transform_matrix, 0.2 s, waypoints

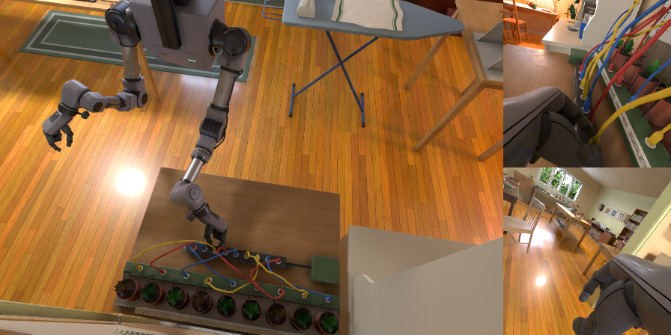R 499 -340 180, 31 -3 -95, 79 -55 27, 11, tips 15 28 125, 22 64 126, 5 43 74, -11 40 66, -27 38 59. L 685 331 64, 70 10 -70, 27 -95 14, 0, tips 15 -36 124, 21 -56 125, 5 -45 63, -12 -43 55, -28 -40 51. Base. Camera 917 495 1158, -47 -10 -87, -26 96 3
right matrix: 0.534 0.787 0.308 0.499 0.832 -0.554 -0.026 -0.340 0.150 0.270 -0.951 0.180; gripper: 0.011; thumb: 0.015 0.028 0.125; index: 0.022 0.064 0.126; middle: 0.005 0.043 0.074; ring: -0.011 0.040 0.066; little: -0.027 0.038 0.059
left matrix: 0.655 0.273 0.704 0.685 0.293 -0.951 0.097 0.331 0.696 0.143 -0.703 0.064; gripper: 0.000; thumb: 0.015 -0.036 0.124; index: 0.021 -0.056 0.125; middle: 0.005 -0.045 0.063; ring: -0.012 -0.043 0.055; little: -0.028 -0.040 0.051
base: 0.000 0.000 0.000

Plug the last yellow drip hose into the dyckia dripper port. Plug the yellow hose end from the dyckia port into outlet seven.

right matrix: 0.534 0.787 0.307 0.498 0.832 -0.554 -0.026 -0.340 0.150 0.270 -0.951 0.180; index: 0.022 0.064 0.125
left matrix: 0.657 0.274 0.702 0.684 0.295 -0.951 0.095 0.331 0.694 0.144 -0.706 0.059; thumb: 0.021 -0.058 0.115; index: 0.019 -0.033 0.114; ring: -0.012 -0.043 0.056
